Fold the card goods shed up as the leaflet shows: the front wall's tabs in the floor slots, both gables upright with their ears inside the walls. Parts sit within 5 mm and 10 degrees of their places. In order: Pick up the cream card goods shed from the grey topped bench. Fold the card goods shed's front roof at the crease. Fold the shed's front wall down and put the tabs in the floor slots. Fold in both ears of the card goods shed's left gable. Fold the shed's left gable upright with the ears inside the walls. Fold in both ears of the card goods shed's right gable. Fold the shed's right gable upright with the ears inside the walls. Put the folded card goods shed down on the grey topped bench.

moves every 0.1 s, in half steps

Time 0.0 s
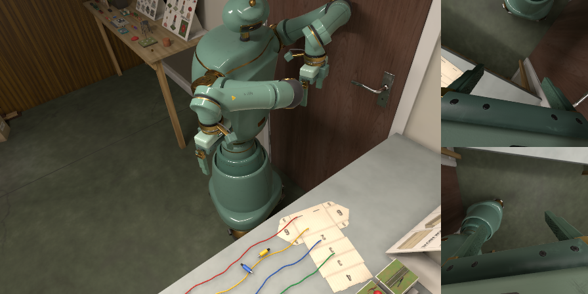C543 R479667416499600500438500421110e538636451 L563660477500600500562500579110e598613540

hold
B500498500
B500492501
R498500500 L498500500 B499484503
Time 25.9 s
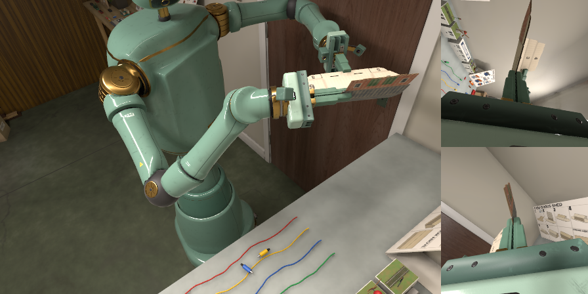C543 R558598387600501498498547412001e448642373 L572611429500501400500400499001e561610555

R500492520432500499500
R498494520426500500500
R498496520421500498500
R498498522421500498500
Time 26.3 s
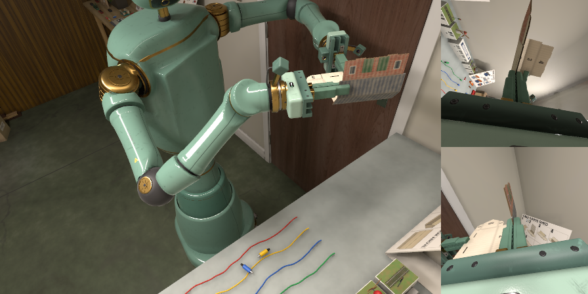C543 R558597391600500498498493400001e446635369 L572611429500501400499400499001e561610555

R498500522421500498500
R498500522420500500500
R498504520420500500500
R498506518421500498500
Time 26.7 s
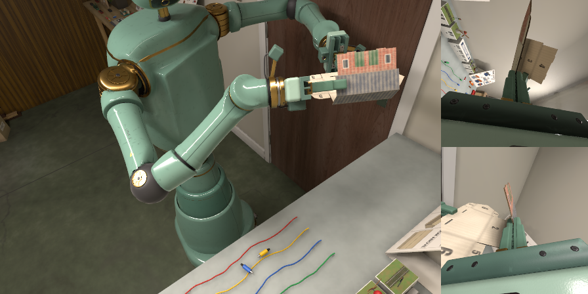C543 R558598395600500498499437422001e445628366 L572611429500501400500400499001e561610555

R498508518421498498500
R500510518424498500500
R499510514434500499500
R499508508448500499500
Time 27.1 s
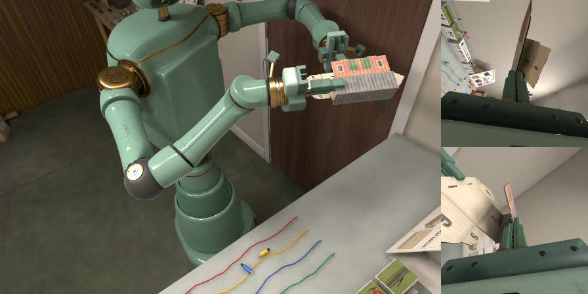C543 R558600398600500498499406465001e444622364 L572611429500501400500400499001e561609555

R499504506466498500500
hold
R498500498512498501500
R497496490544498499500
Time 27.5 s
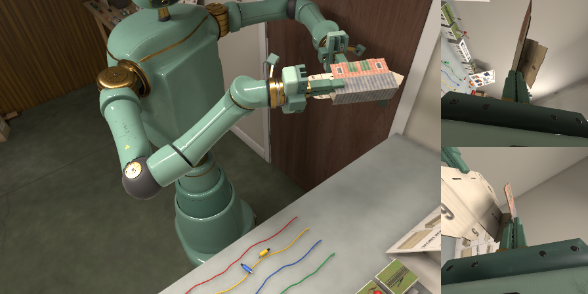C543 R558600398600501498500406467001e444621364 L572611429500501400500400499001e561609555

R498492484570498501500
R500492480587498501500e499530508
R499496476597498500500e499536510
R497500472600500500500
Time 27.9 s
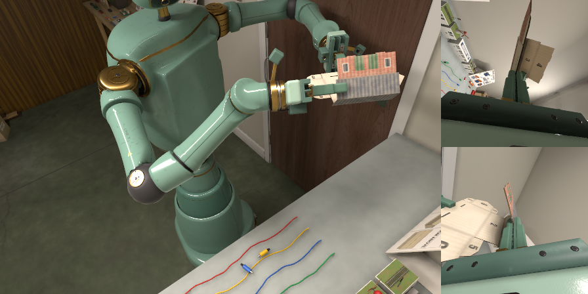C543 R558599393600501499499447415001e444628365 L572611429500501400500400499001e561610555

R499502470599500500500
R499506472592500498500
R498508476580500500500
R498508482562498500500
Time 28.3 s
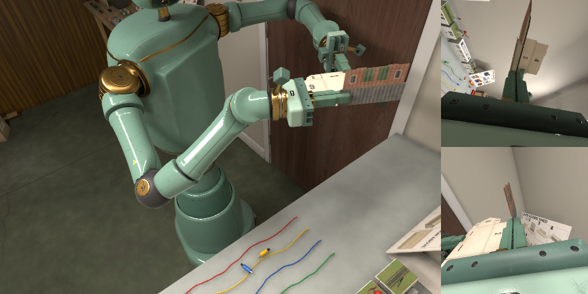C543 R558601387600501498498509400001e444637369 L572610429500501400500400499001e561610555

R499506488540500498500
R500502496518500498500
R500498500504500500540
R498498502500500500540
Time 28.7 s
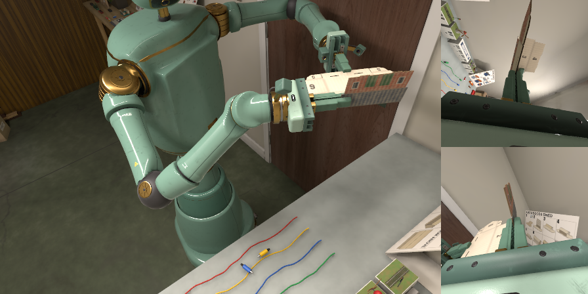C543 R558601386600501498498523403018e445640371 L572610429500501400500400499001e561610555

R498498502498500498540
R498498500498500498526
hold
hold
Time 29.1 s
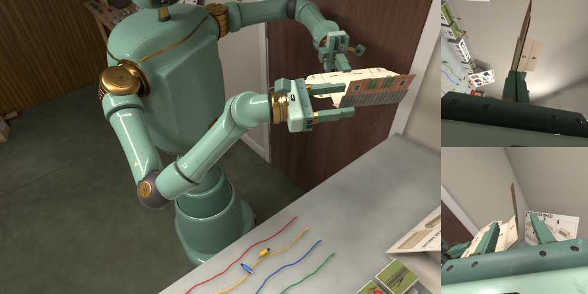C543 R558601386600500499499522402060e445640371 L572610429500501400500400499001e561610555

R500488498
R501468494
R501454490
R503450490
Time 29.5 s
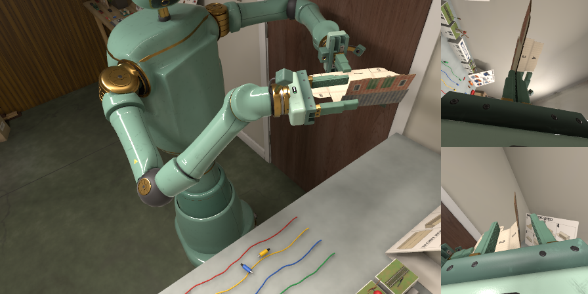C543 R558594384600500498498522402060e446636370 L572610429500501400500400499001e561610555

R501460492
hold
hold
hold
hold
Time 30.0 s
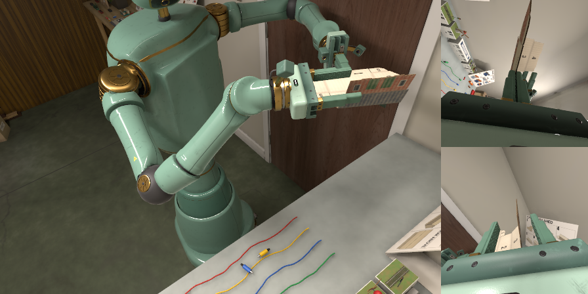C543 R558591383600500499499522402060e447633369 L572611429500501400500400499001e561610555

R500498502500500500465
hold
hold
hold
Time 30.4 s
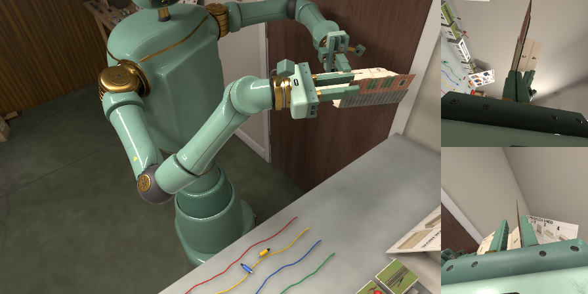C543 R559591384600500498498522402025e448633369 L572611429500501400500400499001e561610555

R498498500500500500476
hold
hold
hold
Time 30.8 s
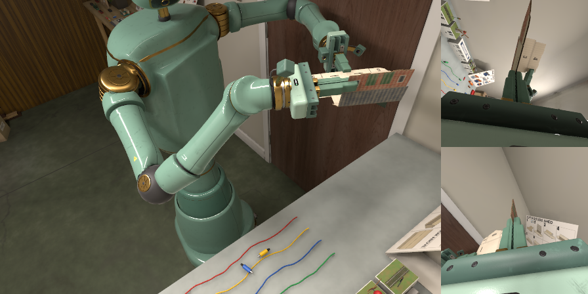C543 R559591384600500498498522402001e448633369 L572610429500501400500400499001e561610555

R499496506492500501500
R499490514478500500500
R498484522462500500500
R497482530450500499500
